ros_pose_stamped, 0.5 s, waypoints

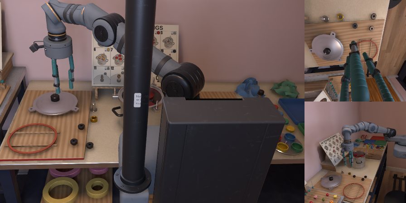R 520 414 215, 0 0 -100, -78 -63 0, 52. Base. Camera -601 215 864, 83 -12 -54, -10 -99 7
pose: {position: {x: 0.5197, y: 0.4138, z: 0.2150}, orientation: {x: -0.903, y: 0.430, z: -0.001, w: 0.001}}
gripper: {position: 0.0516}
base: {forward: 0.0000, left: 0.0000, turn_left: 0.000}

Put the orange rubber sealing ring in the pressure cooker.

pose: {position: {x: 0.4142, y: 0.5152, z: 0.1640}, orientation: {x: -0.990, y: 0.141, z: 0.000, w: 0.000}}
gripper: {position: 0.0379}
